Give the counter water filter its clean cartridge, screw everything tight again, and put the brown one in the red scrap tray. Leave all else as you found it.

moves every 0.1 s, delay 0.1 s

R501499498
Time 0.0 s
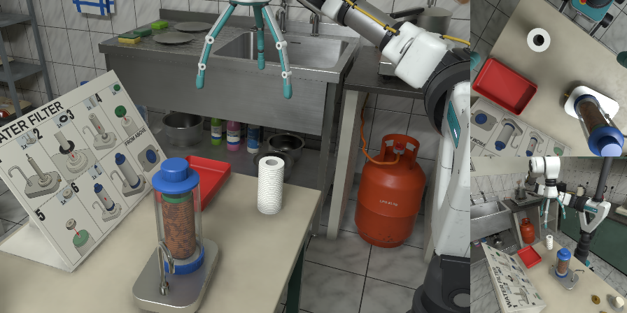C530 R508573450500600500471500404175t500404700i583548700m417548700e551540516

hold
R501500499
Re503500503
Re504498504
Re504495504
Re505494505
Re505492504
R500500498e506491505
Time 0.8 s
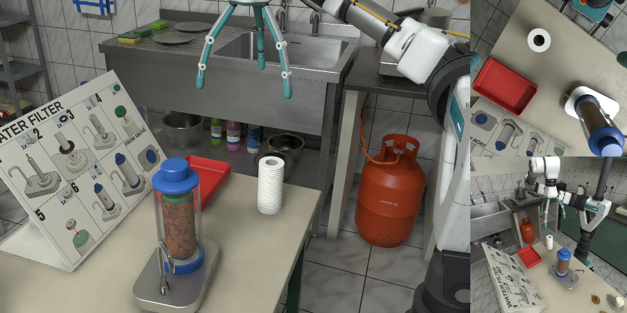C530 R508573450500600500471500404175t500404700i583548700m417548700e551539517

Re506490505
Re506489506
R501500498e507488506
Re506488506
Re506487506
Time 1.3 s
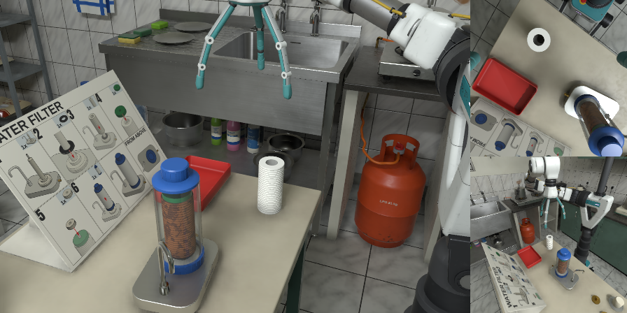C530 R508573450500600500471500404175t500404700i583548700m417548700e553534518

Re506486506
Re506485506
Re506485506
Re506486506
Re505487506
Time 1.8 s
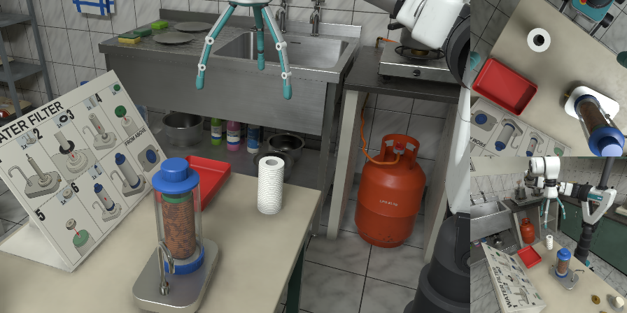C530 R508573450500600501471500404175t500404700i583548700m417548700e555528520

Re505487506
R501498499e505486506
R501498498e505485506
Re504485505
Re504487505
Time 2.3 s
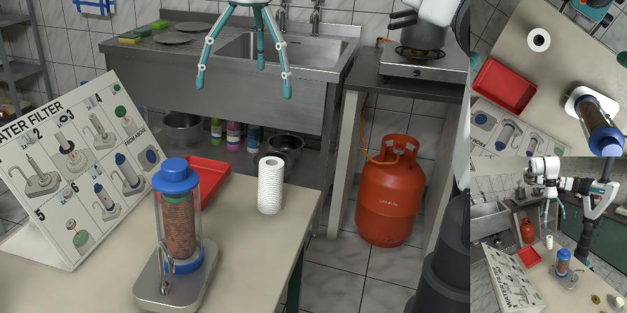C530 R508573450500600500471500404175t500404700i583548700m417548700e556522521

Re504489504
Re504492504
R501498499e503494503
hold
Re503496503
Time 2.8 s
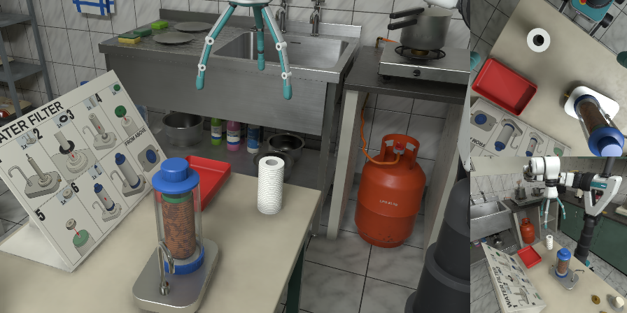C530 R508573450500600500471500404175t500404700i583548700m417548700e556518522

hold
hold
hold
hold
R491503484500496500500t500502500i498499500m502499500
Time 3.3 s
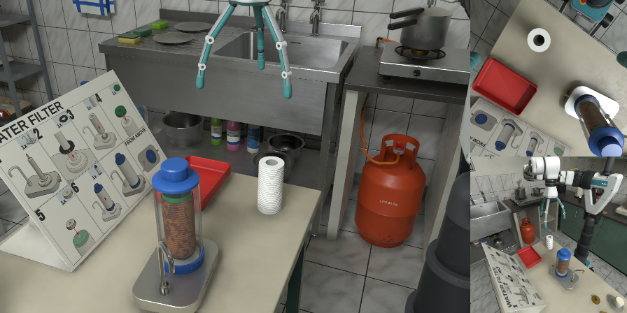C530 R508573450500600500471500404175t500404700i583548700m417548700e556517522

R481507471500492500500t500508500i493496500m507496500
R472511457500489500500t500512500i490494500m510494500
R467511450501488500500t500511500i490495500m510495500
R467511448501487501500t500511500i491495500m509495500
R467510450500487501500t500511500i490495500m510495500
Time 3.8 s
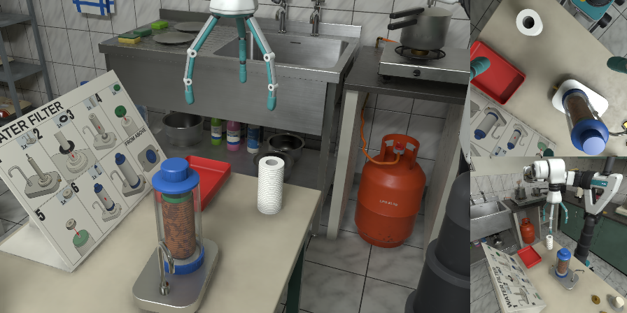C530 R499576438500600501482501402153t500417700i572541700m428541700e547517514

R466511452500487501500t500511500i491494500m509494500
R465512454500487501500t500511500i491494500m509494500
R465511452500487501500t500511500i491494500m509494500
R467511452500487501500t500511500i490495500m510495500
R472513459500489501500t500511500i490495500m510495500
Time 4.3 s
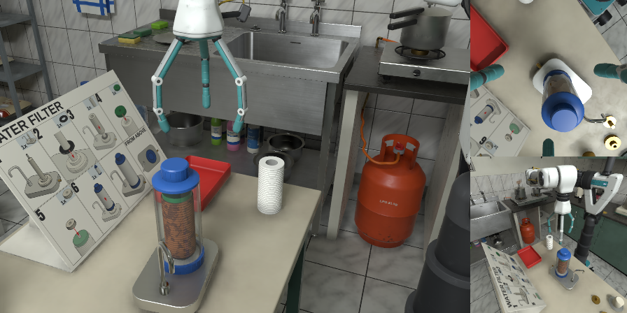C530 R487580422500600501498501400121t500434700i559533700m441533700e533519496

R478517467500490501500t500511500i490495500m510495500
R482521474500491501500t500511500i490494500m510494500
R485521478499492501500t500512500i490494500m510494500
R490516484499494501500t500504499i494497499m506497499
R495509490t500518497i478487496m522487496
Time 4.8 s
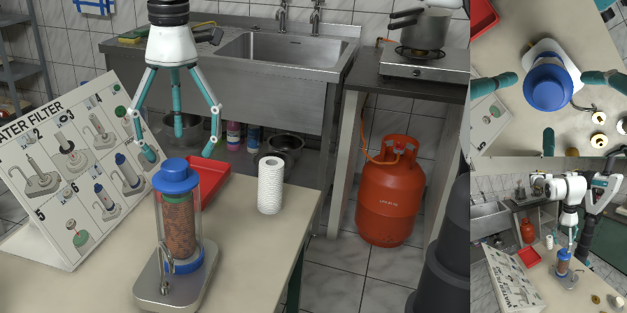C530 R477588408500600501513501401082t500454700i542524700m458524700e526522483

Rt500502500i498498500m502498500
Rt500512499i486491498m514491498
Rt500492502i509505502m491505502
Ri506504501m494504501
Rt500492501
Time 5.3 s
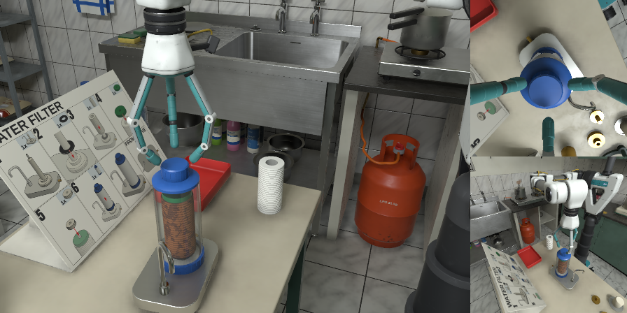C530 R476590407499600500515500401062t500460699i532518699m468518699e525523481

hold
R501498498
R502498497
hold
hold
hold
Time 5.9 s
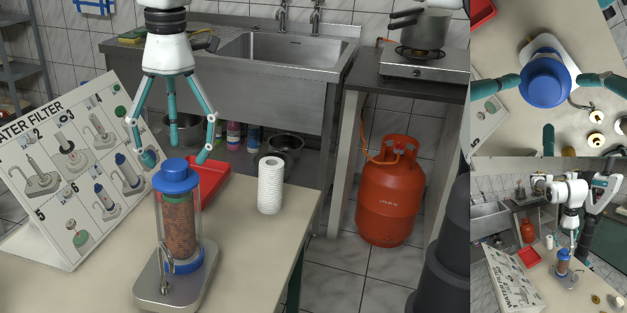C530 R476590407499600500515500401075t500456700i538522700m462522700e525523481

hold
R500504499501503500500t500505500i496497500m504497500
R500509500501506500500
R500513501501509500500t500501500i499500500m501500500
R501514502500510500500t500510498i488493498m512493498
R501515502500511500500t500501500i499500500m501500500
R500514501500511500500t500501500
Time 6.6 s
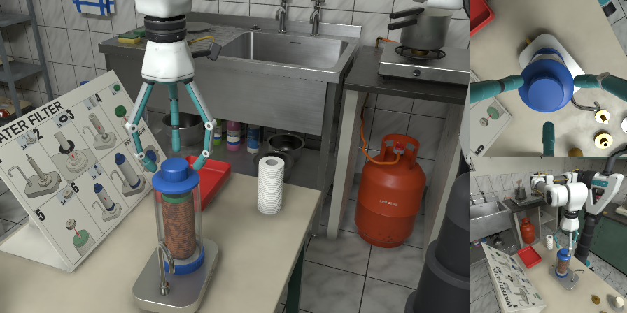C530 R476593407499600501507501400065t500461699i534519699m466519699e525525481

R500510500t500496501
R500506499
hold
hold
hold
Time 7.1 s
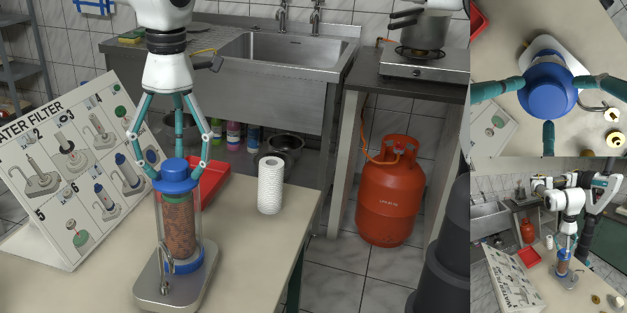C530 R476597408500600501498501400064t500461700i533519700m467519700e525527482

hold
Rt500505500i496497500m504497500
hold
Rt500505500i496497500m504497500
Rt500505500i495498500m505498500
Rt500505500i495498500m505498500
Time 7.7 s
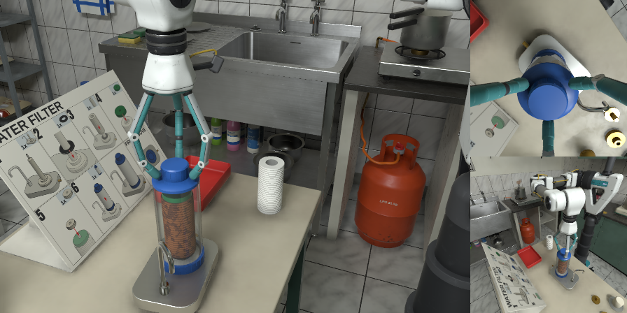C530 R476597408500600501498501400055t500467700i530517700m470517700e525527482

Rt500505500i495498500m505498500
Rt500505500i495497500m501500500
Rt500501500i496497500
Ri496497500
Rt500509498i490494497m511493497
Rt500525492i472484489m531482489
Rt500539485i456474477m547472478
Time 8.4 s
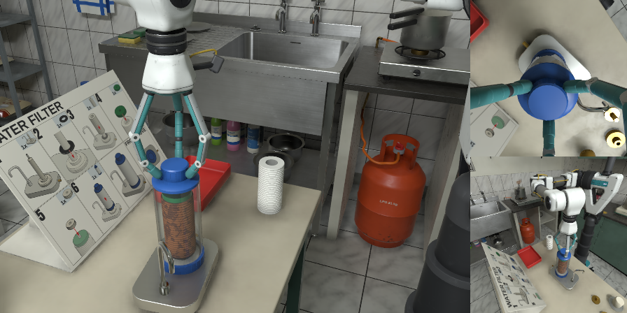C530 R476597408500600501498501400043t500472700i522513700m474515700e525527482

Rt500542482i451472473m551470473
Rt500540484m550469474
Rm549468474
R501498498500498500500
R500498498500493500500
R500497498500489500500
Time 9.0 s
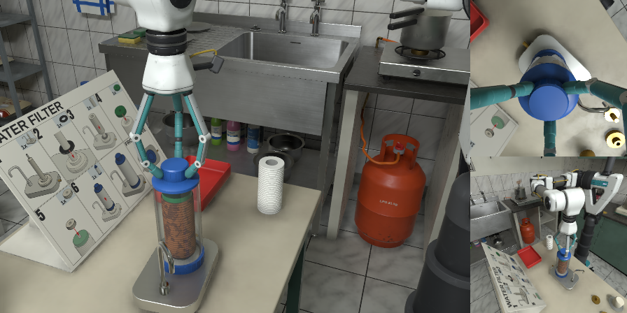C530 R476597408500600501498501400040t500475698i521513699m475516699e525527482

R501497498501485500500
R500497498501484500500
R500497498501483500500i455470474m551471474
R500497498500483500500i457469475m553473474
R500497498500483500500i459468475m555475474
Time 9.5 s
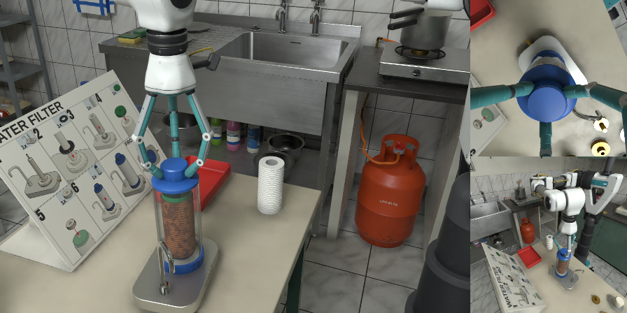C530 R476597408500600501517501401040t500474698i517515698m471512699e525527482

R500497497500483500500i461466476m556477474
R500497497500482500500
R500497497500482500500i463465476m558479474
R500497497500482500500
R500497497500482500500i463464476m558480474
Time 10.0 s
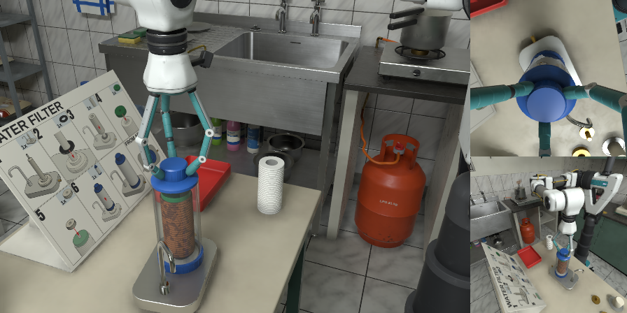C530 R476597409500600501537501407040t500474698i516515698m471511699e525527482

R501497496500482500500
R501497496500482500500t499540484i461465475m558478472
R502497497500482500500t499540484m555475473
R503498498500485500500i453470474m549472475
Rt499540484i448474473m542467476
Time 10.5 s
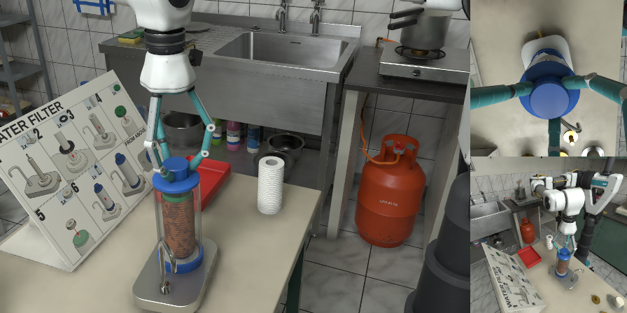C530 R475597408499600500557501418040t500474698i527507699m483520698e525527482

Ri446477473m540466476
Rm540465476
hold
Ri446476473m541465476
hold
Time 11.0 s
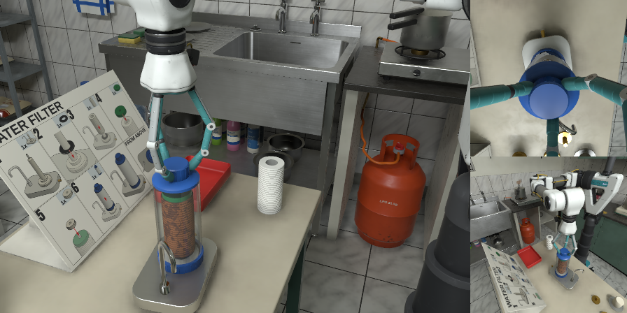C530 R475597408499600500562501422040t500474698i525509699m480518699e525527482

Ri447476473m542465476
R503498498
Ri451475474m546467475
Rm549469474
Ri454473475
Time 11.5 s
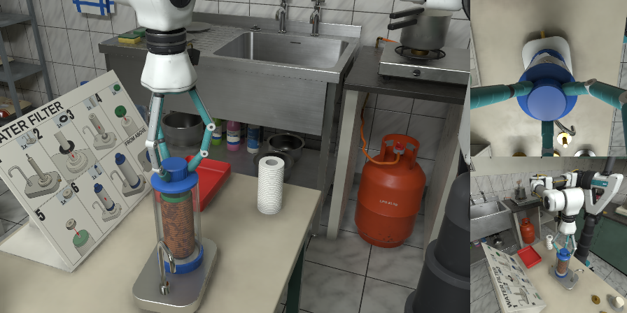C530 R476597408499600500562501422040t500473698i520513699m474513699e525527483

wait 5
R502497498
R501497498501498500500t500540485i455472475
R501497498501488500500
R500497498501477500500
R500497498500467500500
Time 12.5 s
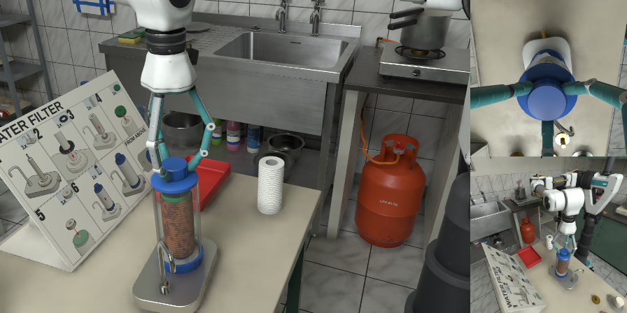C530 R476597408499600500566501425040t500473698i520512699m474514699e525527482

R500497497500463500500
R500498497500461500500
R500498497500461500500
R500498497500460500500
R500498497500460500500
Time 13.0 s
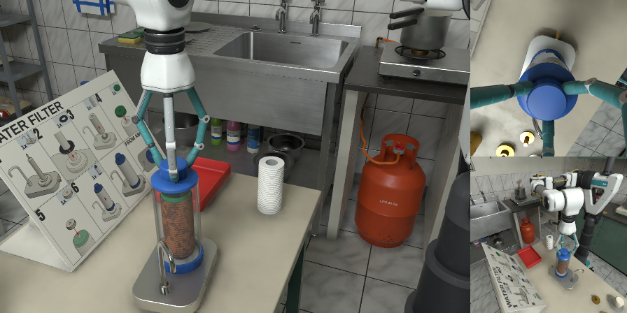C530 R475597409499600500591501460040t500473698i521512699m475514699e525527482

R500498497500460500500
R500498497500461500500
R500498496500461500500
R500498496500461500500
R500498496500460500500i454471474
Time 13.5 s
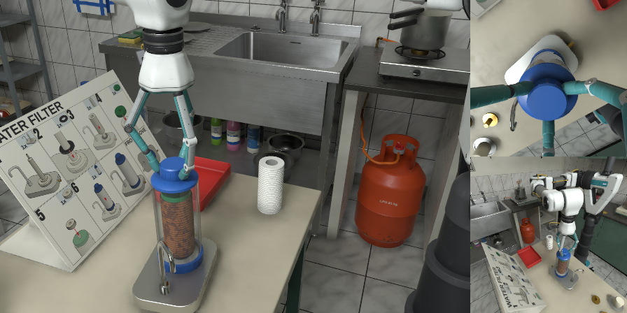C530 R475597409500600500599500516040t500474698i521512699m475514699e525527482

R500497496500460500500
R501497496500460500500
R501497496500460500500
R501497496500460500500
R501497496500460500500
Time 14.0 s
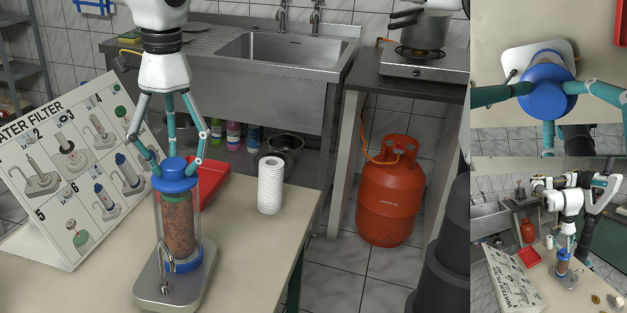C530 R475597409500600500581500559040t500474698i521512699m475514699e525527481

R501497496500461500500
R502498496500461500500
R502498495500461500500
R503498495500462500500
R503498496500472500500
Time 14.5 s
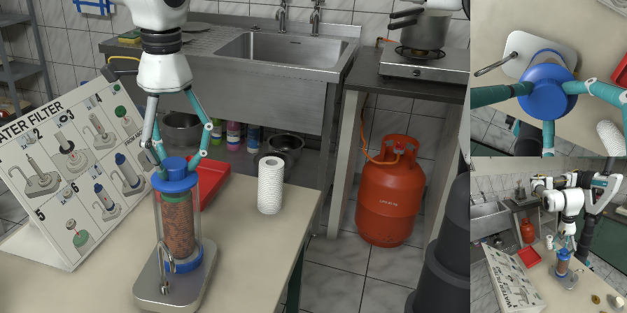C530 R475597409501600500536500593040t500474698i521512699m475515699e525527481

R503498496500483500500
hold
hold
hold
Rt499539485m548467473
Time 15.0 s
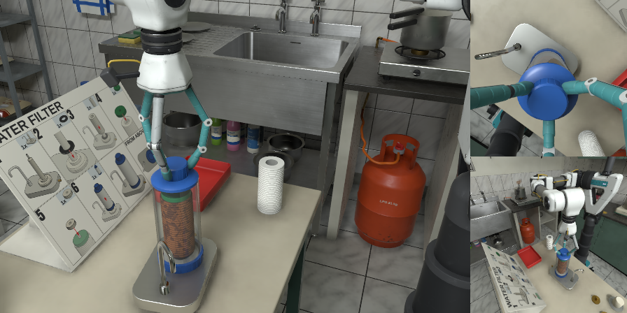C530 R475597409501600500517500599040t500474698i521512699m475515699e525527481

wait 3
R502498497500497500500
R502498497500485500500
R502498497500470500500
R503498496500457500500
R503498496500451500500
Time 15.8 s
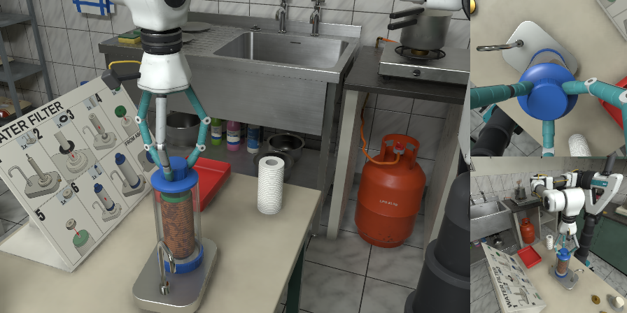C530 R474597409500600500499500600040t500474698i521512699m475514699e525527481

R504498496500448500500
R504498497500447499500
R504498497500447499500
R504498497500447499500
R504498497500447500500
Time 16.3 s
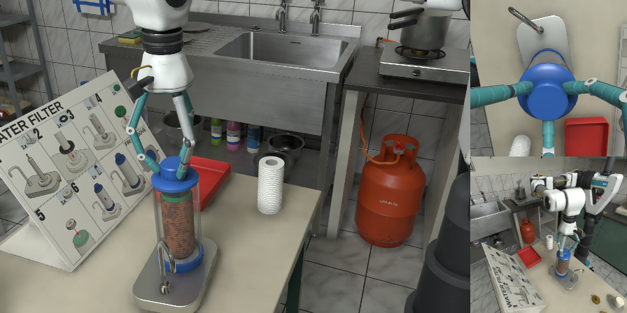C530 R474597408501600501436500577040t500474698i521512699m475514699e525527481

R504498498500447500500
R504498498500447500500
R504498498500447499500
R504497499500447499500
R504497499500447499500
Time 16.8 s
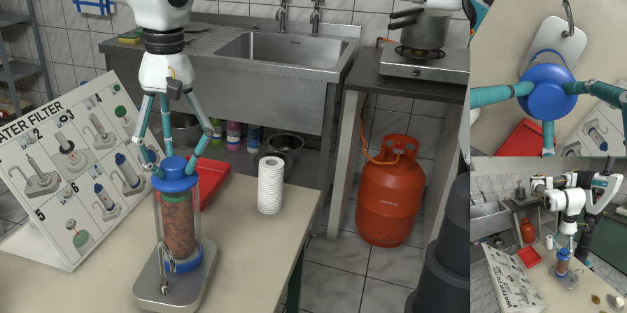C530 R475597408500600501403500525040t500474698i520512699m474514699e525527481

R504497499500448499500
R504497499500450500500
R504497499500463500500t499539486i456471475m550468473
hold
hold
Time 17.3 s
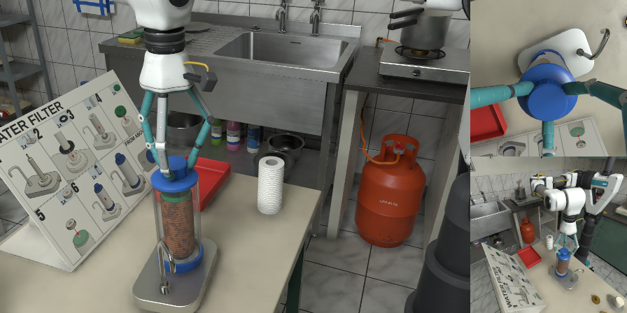C530 R475597408500600501410500457040t500474698i520513699m474514699e525527482

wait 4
R502499499
hold
hold
hold
Rt499524493i472481488m532480487
Rt500504499i495497499m506496499
Rt500499500i501500500m499500500
Rt500498500i501500500m499500500
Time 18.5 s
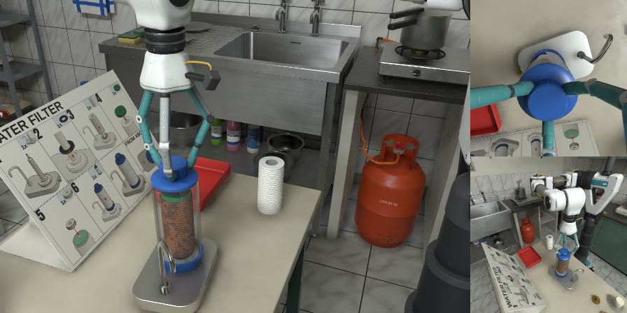C530 R475597408500600501412500453042t500473698i521514699m473515700e525527482

R501499499t500498500i502500500m499500500
Rt500498500i502500500m499500500
Rt500493501i510504500m495503500
Rm494504500
Rt500494501m496503500
Rm501500500
R501499499500502500500m502499500
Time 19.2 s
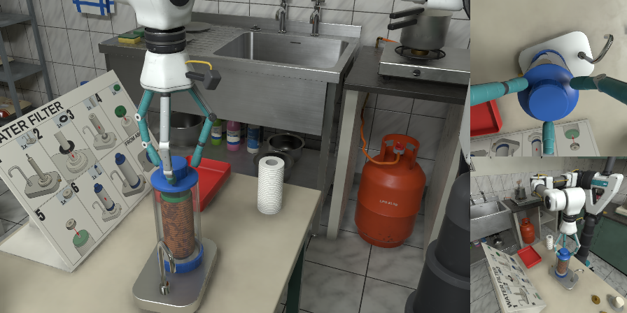C530 R475596408500600501412500453061t500464699i532518699m466519700e525527482

R500499501501506500500
R500498502501517500500
R500498502501537500500
R500498500500557500500
R501499499500570501500
